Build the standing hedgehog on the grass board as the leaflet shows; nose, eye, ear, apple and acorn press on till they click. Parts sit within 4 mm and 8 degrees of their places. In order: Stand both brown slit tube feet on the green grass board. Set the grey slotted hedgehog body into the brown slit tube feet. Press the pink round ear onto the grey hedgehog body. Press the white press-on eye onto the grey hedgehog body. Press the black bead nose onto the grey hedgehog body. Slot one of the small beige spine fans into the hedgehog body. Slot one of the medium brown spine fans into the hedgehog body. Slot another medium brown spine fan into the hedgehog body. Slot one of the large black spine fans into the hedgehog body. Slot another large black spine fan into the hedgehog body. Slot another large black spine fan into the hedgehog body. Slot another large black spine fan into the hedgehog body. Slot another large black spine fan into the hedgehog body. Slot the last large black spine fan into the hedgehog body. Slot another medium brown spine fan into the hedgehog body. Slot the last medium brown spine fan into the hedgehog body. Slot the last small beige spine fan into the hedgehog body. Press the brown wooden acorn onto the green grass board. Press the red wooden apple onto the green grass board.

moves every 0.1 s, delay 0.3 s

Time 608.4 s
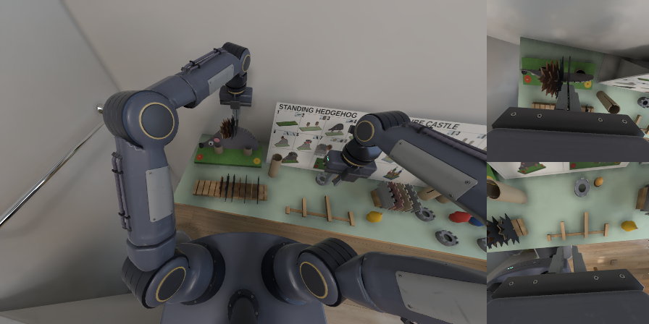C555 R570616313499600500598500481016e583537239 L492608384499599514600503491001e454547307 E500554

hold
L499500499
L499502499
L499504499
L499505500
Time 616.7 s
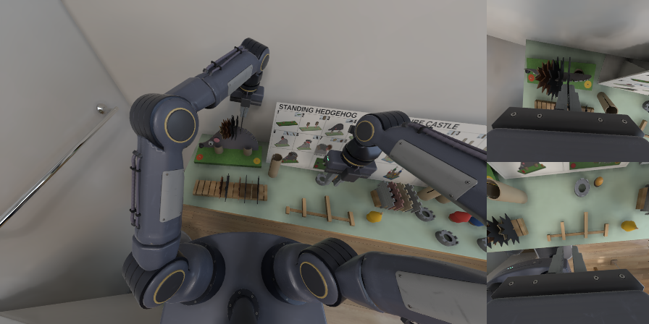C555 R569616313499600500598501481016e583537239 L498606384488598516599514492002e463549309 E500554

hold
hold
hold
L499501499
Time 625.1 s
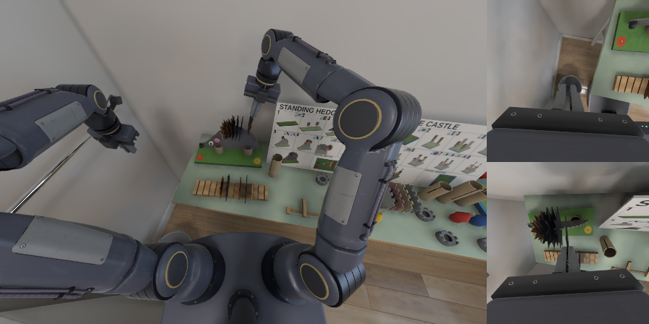C555 R508600378476597502597524492002e552544305 L399613343488598516599514492007e420533260 E500554

R497511502
hold
hold
hold
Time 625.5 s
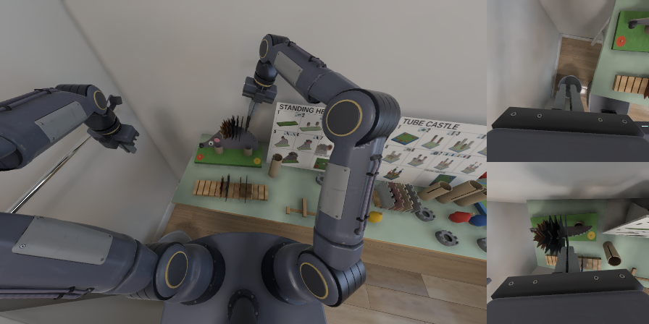C555 R506604383474597502596526492002e550547309 L399613343488598516599514492007e420533260 E500554

hold
R499506499
R497513499
R497515499
R498512498
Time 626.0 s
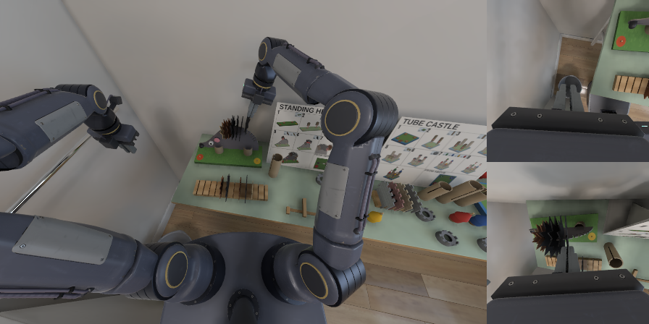C555 R505605383474597503596526492002e550547309 L399613343488598516599514492007e420533260 E500554

R499506498
R500501499
hold
hold
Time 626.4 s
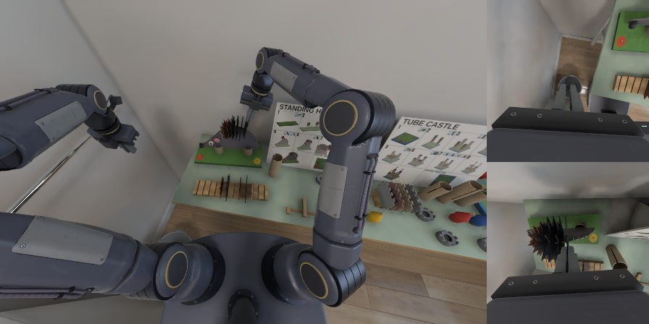C555 R504612383474597502596526492002e550548309 L399613343488598516599514492007e420533260 E500554

hold
R500501499
R500503499
R500504499
R500504499
R499504499
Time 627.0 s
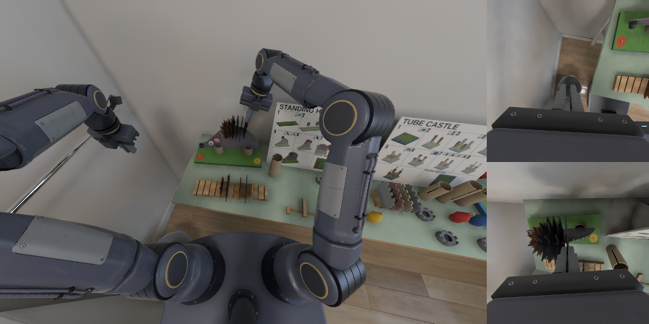C555 R504612383474597503596526492002e550548310 L399613343488598516599514492007e420533260 E500554

R499504499
R499504499
R499504499
R499504499
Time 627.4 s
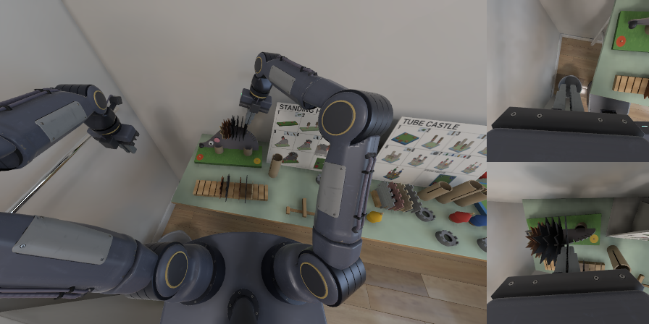C555 R503614383474597502596526492002e550549310 L399613343488598516599514492007e420533260 E500554

R500504499
R500504499
R500503499
R501499499
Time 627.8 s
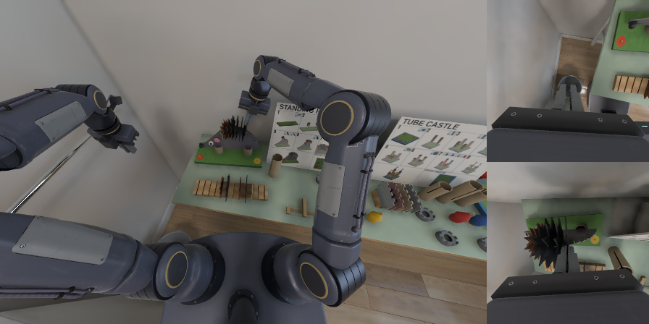C555 R502616383474597503596526492002e549549311 L399613343488598516599514492007e420533260 E500554

hold
hold
hold
hold
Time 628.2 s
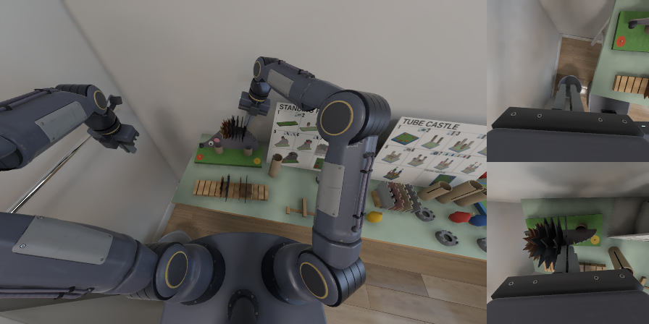C555 R502617383474597503596526492002e550549311 L399613343488598516599514492007e420533260 E500554

hold
hold
R500500499
R500501499
R500502500
R500503500
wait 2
R501499499
hold
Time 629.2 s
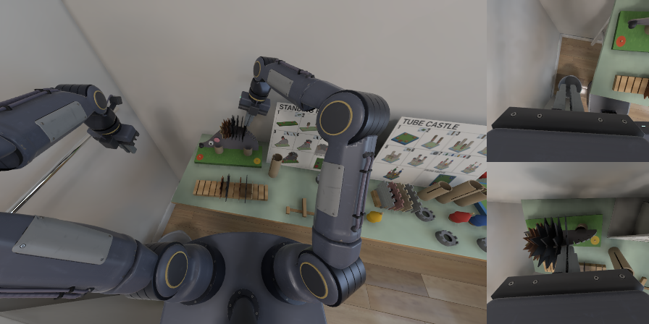C555 R502617384474597503596526492002e549549311 L399613343488598516599514492007e420533260 E500554

hold
hold
R500500499500500500515
R500500499500500500507
hold
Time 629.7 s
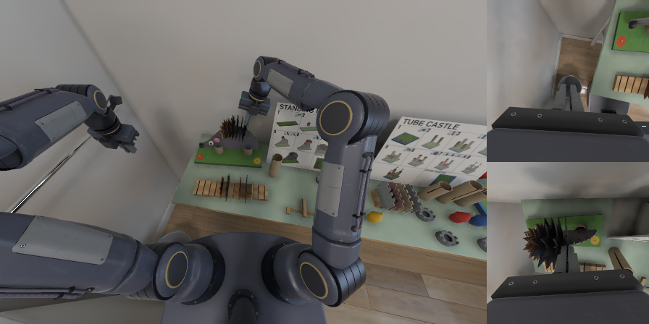C555 R502617384474597503596526492002e549549311 L399613343488598516599514492007e420533260 E500554

hold
R501499499
R503492498
R506482497
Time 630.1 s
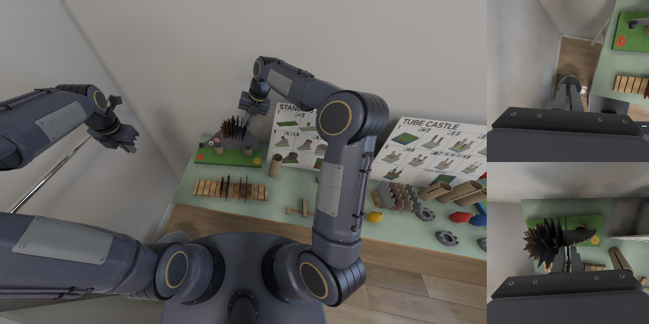C555 R502617384474597502596526492016e549549311 L399613343488598516599514492007e420533260 E500554

R507479496
R505482494
R502489489500500499500
R500496482500500498500
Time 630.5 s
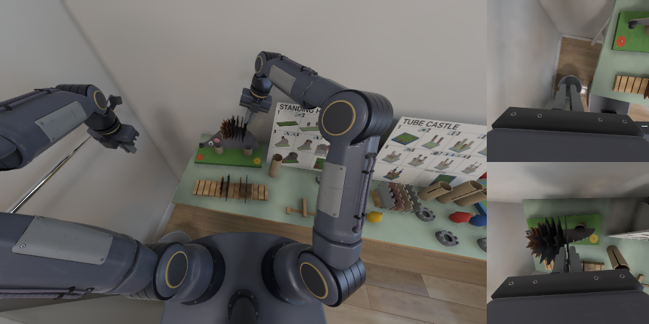C555 R504613383474597503596526492007e550549310 L399613343488598516599514492007e420533260 E500554

R499499475500500497500
R499499469500500496506
R499499471499500497500
R500500480499500498500
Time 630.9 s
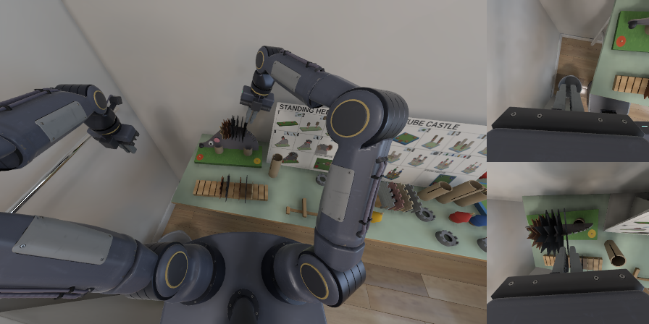C555 R504609377476597503597524492007e551545306 L399613343488598516599514492007e420533260 E500554

R500502479499500497500
R499505471500500496500
R499514460500500495500
R499525451499500494500
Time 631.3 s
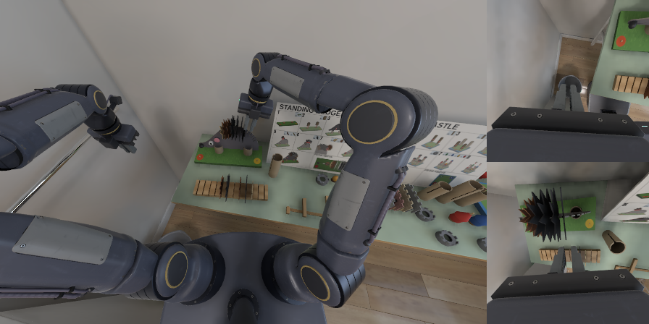C555 R504609367481598502598519492013e553540299 L399613343488598516599514492007e420533260 E500554

R499534450499499493500
R499540454499499493500
R499544457499500493500
R499544461499500494500
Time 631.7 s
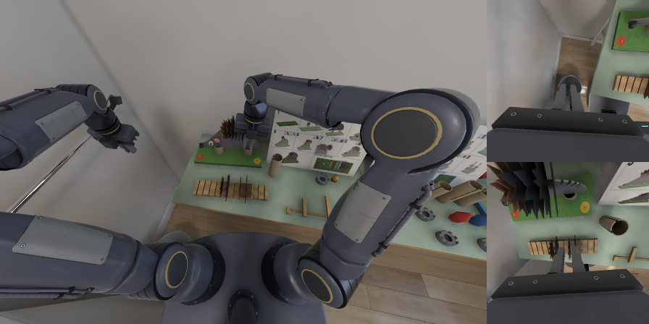C555 R503618349489599501599511492013e554535290 L399613343488598516599514492007e420533260 E500554

R500537472499500496500
R500529485
R500518494500500499500
R501507498
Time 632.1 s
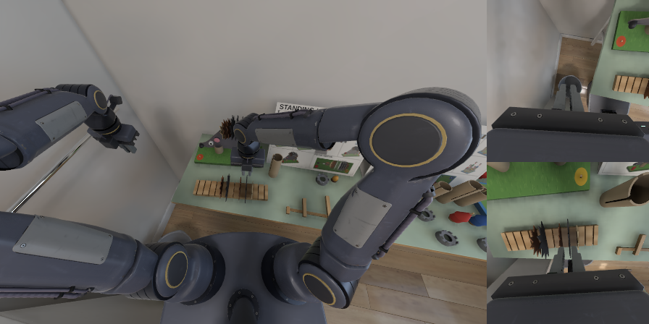C555 R502637331499600500600501493013e551534287 L399613343488598516599514492007e420533260 E500554

hold
hold
R501508500
R501517501
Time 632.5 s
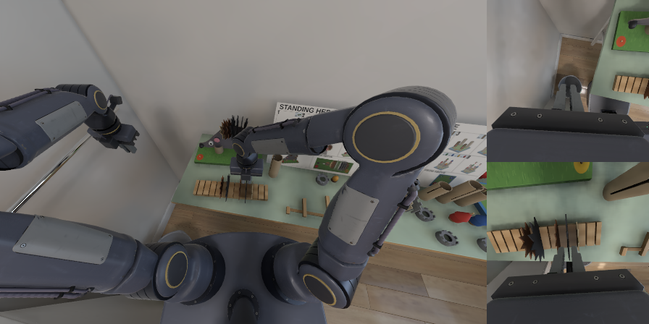C555 R502644329500600500600500492013e547535289 L399613343488598516599514492007e420533260 E500554

R501519501
R500515500500500500487
R501508499
hold
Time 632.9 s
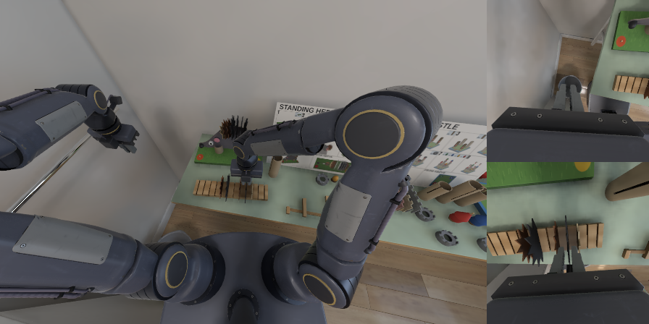C555 R502648330500600500600500492013e546536291 L399613343488598516599514492007e420533260 E500554

hold
R500497499
R500486499
R501474499
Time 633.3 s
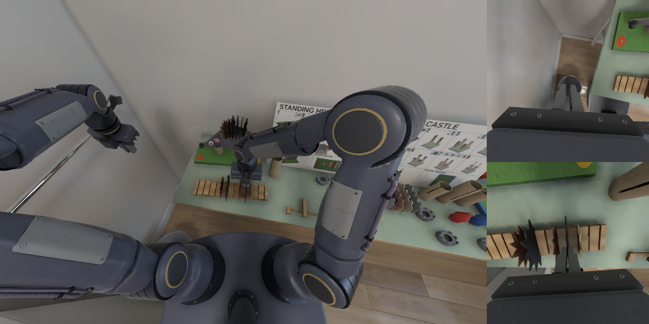C555 R502652330500600500600500492002e544537293 L399613343488598516599514492007e420533260 E500554

R501464501
R501457504500500501500
R502456513500500503500
R504459523500500505500
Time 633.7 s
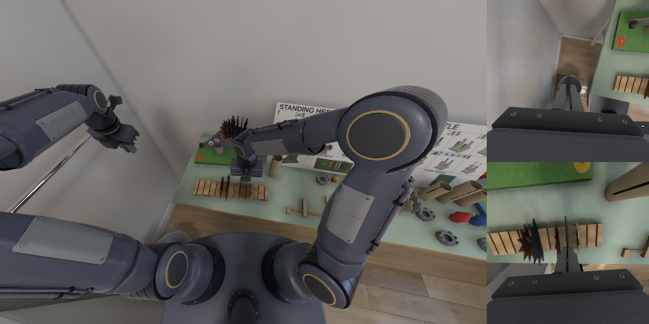C555 R502644330500600500600500492002e546536290 L399613343488598516599514492007e420533260 E500554

R507466535501500507500
R510471546501500510500
R513475551501500511500
R514475552501500511500
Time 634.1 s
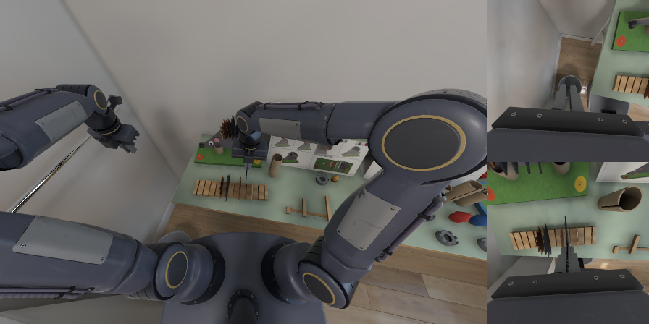C555 R503626338495600500600505493002e553533285 L399613343488598516599514492007e420533260 E500554

R513475551502500510500
R512475551502501511500
R511477550502501511500
R508483545502500509500
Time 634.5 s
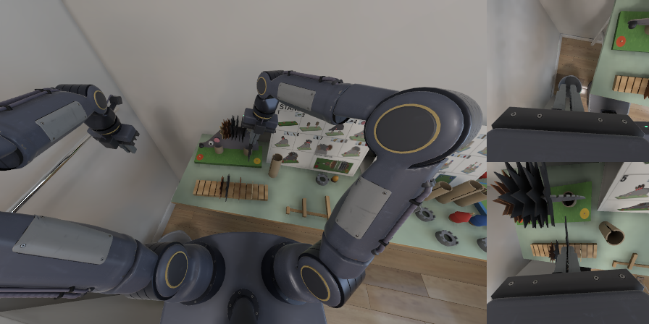C555 R508614360479598501597521493002e557537291 L399613343488598516599514492007e420533260 E500554

R502495531501500506500
R497508514501500503500
R497508504
hold
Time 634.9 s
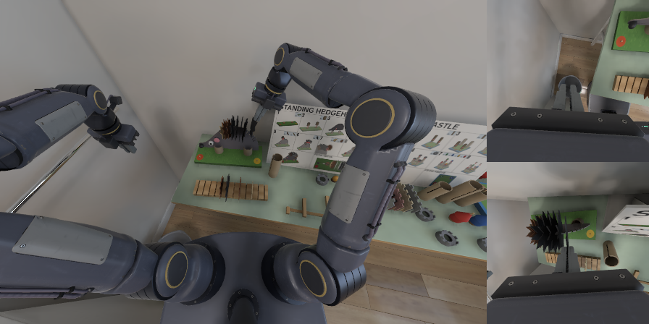C555 R512606381465594503593535493002e558544303 L399613343488598516599514492007e420533260 E500554

hold
R500500499
R500501499
R499505498
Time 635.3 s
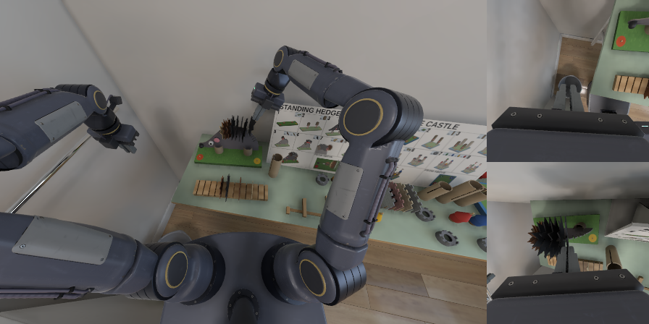C555 R511609383463593504593537493002e558546307 L399613343488598516599514492007e420533260 E500554

R497510497
R496512498
R496511498
R498506499500500501500
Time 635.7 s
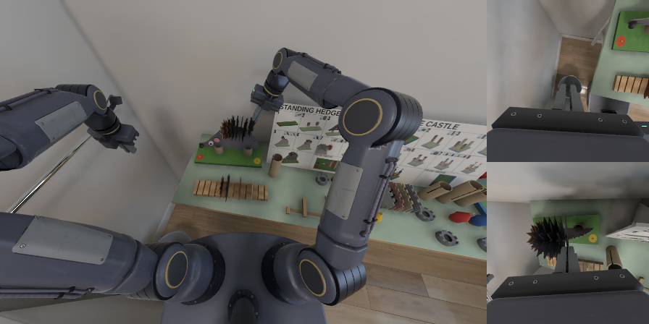C555 R510610383464593504593537493002e558546307 L399613343488598516599514492007e420533260 E500554

R500501499
hold
hold
R500500499
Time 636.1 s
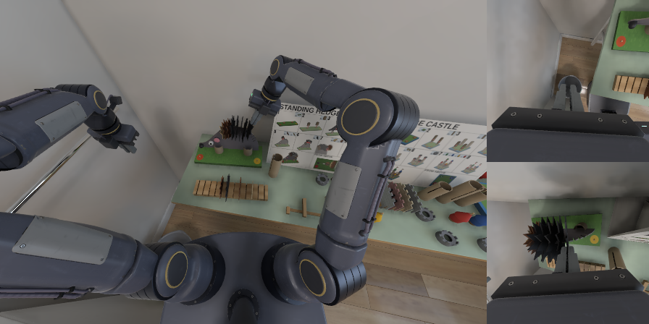C555 R509614382463593504593537493002e557547307 L399613343488598516599514492007e420533260 E500554

R500503500
R499504500
R498504499
R498504499
R499505499
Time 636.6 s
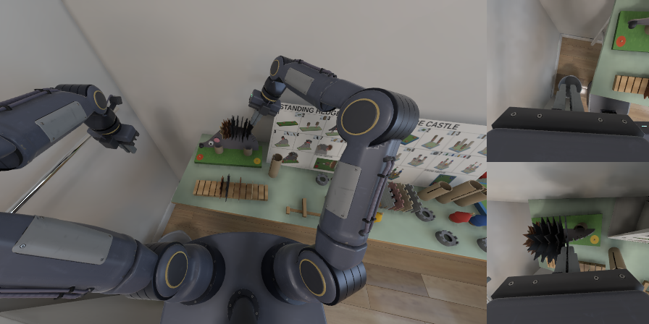C555 R509615383463593504592537493002e557547308 L399613343488598516599514492007e420533260 E500554

R499505499
R499504499
R499503499
R499504499
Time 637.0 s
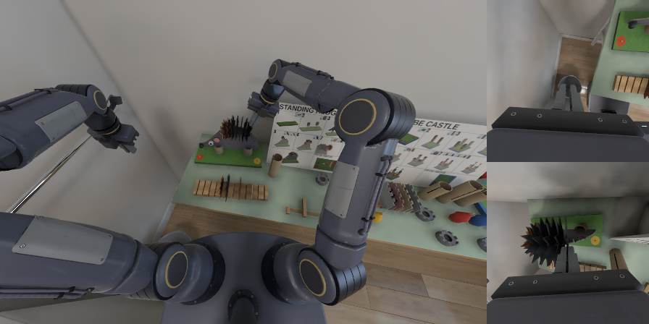C555 R508617383463593504593537493002e557547308 L399613343488598516599514492007e420533260 E500554

R499504499
R499504499
R499503499
hold
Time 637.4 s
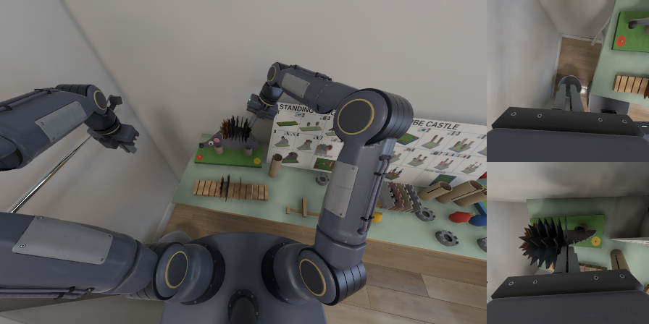C555 R507619383463593504592537493002e557548309 L399613343488598516599514492007e420533260 E500554

R501499499
hold
hold
hold
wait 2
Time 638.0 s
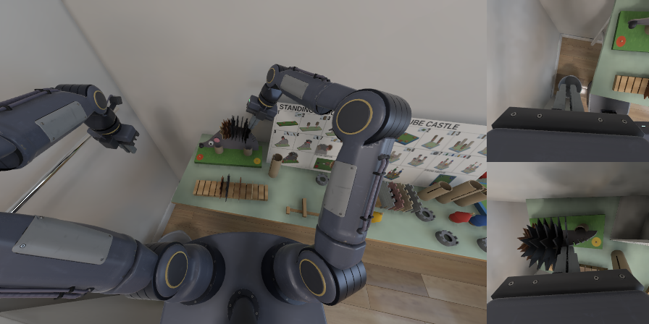C555 R506620383463593504592537493002e556548309 L399613343488598516599514492007e420533260 E500554

R501499499500500500514
R501500499500500500507
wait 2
R501495498
R505484498
R508472496500500499500
R505462492501500497500
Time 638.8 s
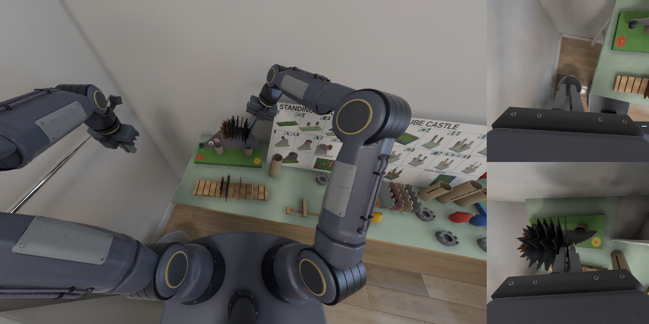C555 R507620383463593504592537493007e556548309 L399613343488598516599514492007e420533260 E500554

R498460485501500495500
R489469473502501493500
R483484466502501493506
R486493472501500495500
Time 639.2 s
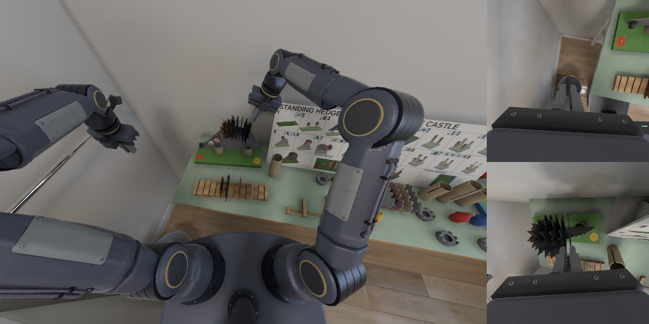C555 R508607380466594504594535493007e557545306 L399613343488598516599514492007e420533260 E500554

R491498479500500497500
R492501482500500498500
R489505477501500497500
R483515467502500494500
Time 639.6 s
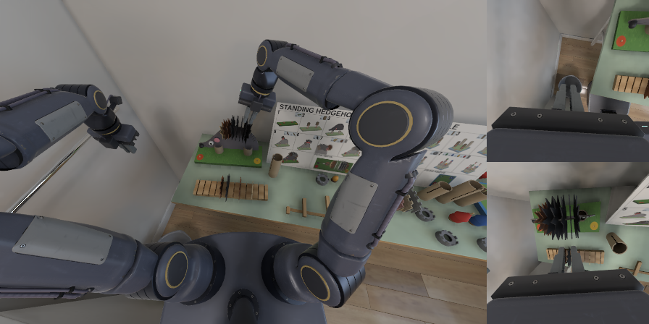C555 R503601369474596507596526493013e555539296 L399613343488598516599514492007e420533260 E500554

R479525459502501492500
R478535457502501491500
R480541461502500492500
R483544464502500492500
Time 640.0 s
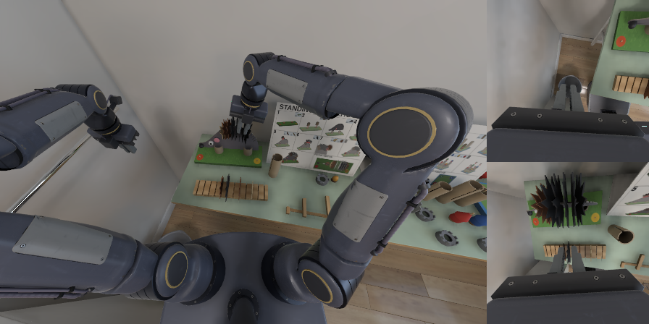C555 R496606357481598509598520493013e553536290 L399613343488598516599514492007e420533260 E500554

R484547466502501492500
R484547469502501493500
R486544473501500494500
R491535483
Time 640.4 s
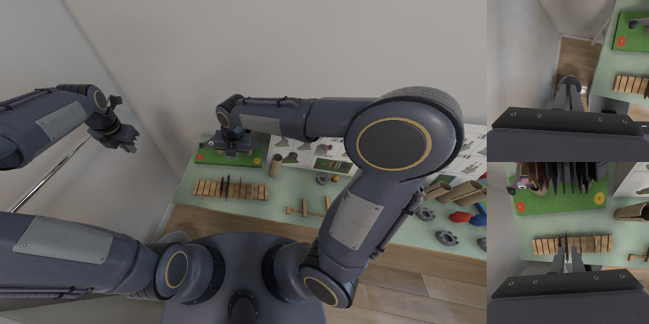C555 R487625340494599512599507493013e546534286 L399613343488598516599514492007e420533260 E500554

R497523493500500499500
R501511497
hold
hold
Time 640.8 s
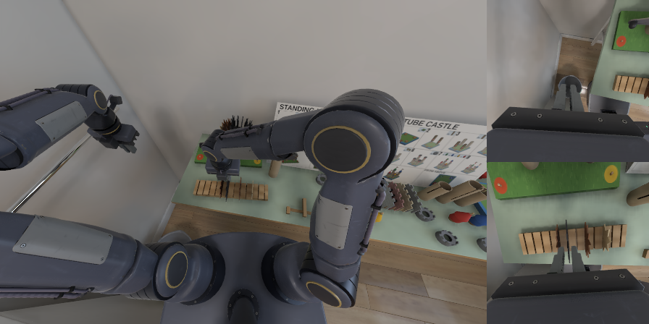C555 R482642331501599513600500492013e534536287 L399613343488598516599514492007e421533260 E500554

R500507500
R500515500
R500516500
R501513499501500500487
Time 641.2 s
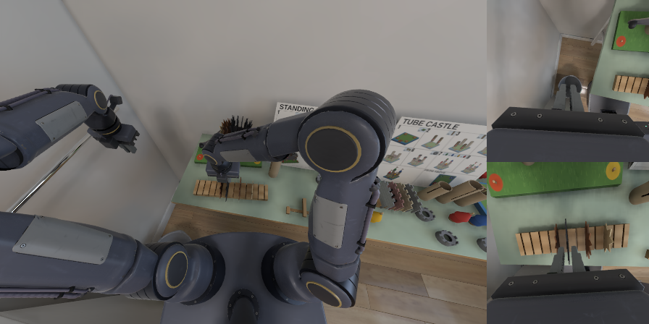C555 R482644331501599513600500492013e532537288 L399613343488598516599514492007e420533260 E500554

R502508499
hold
hold
R501497499
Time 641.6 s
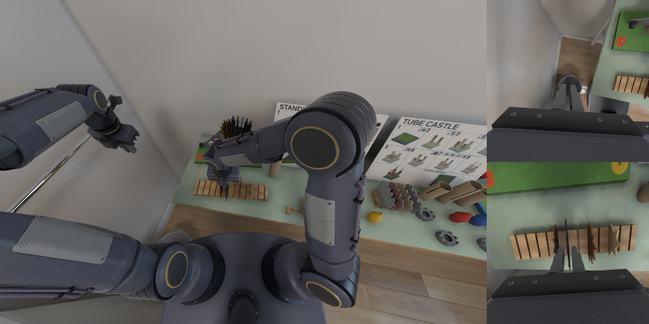C555 R482651331502599514600499492011e528539290 L399613343488598516599514492007e420533260 E500554

R501485500
R500470500
R500457499
R501450499500500501500
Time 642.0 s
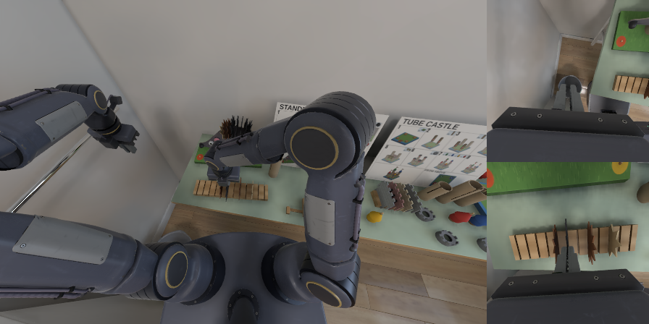C555 R482650331502599514600499492002e528539290 L399613343488598516599514492007e420533260 E500554

R502449500500500503500
R503454501500500505500
R503466501500500505500
R503476502501500505500
